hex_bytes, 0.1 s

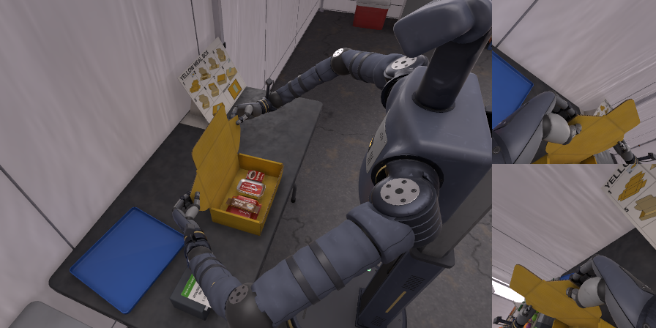R -61 788 951, -36 0 -93, -93 9 36, 0, tips 16 39 124, 22 52 125, 5 52 125, -13 51 122, -28 50 109. L -186 791 602, 31 0 95, 95 -9 -31, 0, tips 15 -39 124, 21 -52 124, 3 -52 126, -13 -52 121, -28 -50 109. Base. Camera 1759, -2 73 68, 100 3 0

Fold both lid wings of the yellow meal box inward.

8057EE7FB7487F57FAFFF80080080080080080080080080080080080080080080080C80F8098BF80F80FFFE800800800800800800800800800800800800800800800800800800
